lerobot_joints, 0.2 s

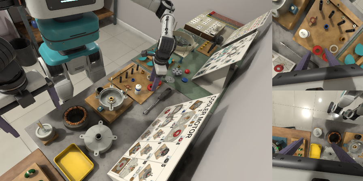R joints 101 58 -97 102 96 -90 33, 459 -300 170, 0 0 -100, -20 98 0, 128. L joints 68 46 -77 95 75 -88 103, 479 241 34, -1 0 -100, -83 56 1, 61. Torso joints 376. Base. Camera 815 -254 654, -43 48 -76, 62 77 13
{"right_j1.pos": 100.8, "right_j2.pos": 58.0, "right_j3.pos": -97.4, "right_j4.pos": 102.2, "right_j5.pos": 95.9, "right_j6.pos": -90.4, "right_j7.pos": 32.5, "right_grip.pos": 100, "left_j1.pos": 67.9, "left_j2.pos": 45.8, "left_j3.pos": -77.4, "left_j4.pos": 94.7, "left_j5.pos": 75.1, "left_j6.pos": -87.9, "left_j7.pos": 103.4, "left_grip.pos": 47, "t1.pos": 376.4, "forward.pos": 0.0, "left.pos": 0.0, "turn_left.pos": 0.0}

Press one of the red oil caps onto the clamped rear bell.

{"right_j1.pos": 100.8, "right_j2.pos": 58.0, "right_j3.pos": -97.4, "right_j4.pos": 102.2, "right_j5.pos": 95.9, "right_j6.pos": -90.5, "right_j7.pos": 32.5, "right_grip.pos": 100, "left_j1.pos": 67.9, "left_j2.pos": 45.8, "left_j3.pos": -77.5, "left_j4.pos": 94.8, "left_j5.pos": 75.0, "left_j6.pos": -87.9, "left_j7.pos": 103.5, "left_grip.pos": 47, "t1.pos": 376.4, "forward.pos": -0.1, "left.pos": 0.1, "turn_left.pos": 0.0}
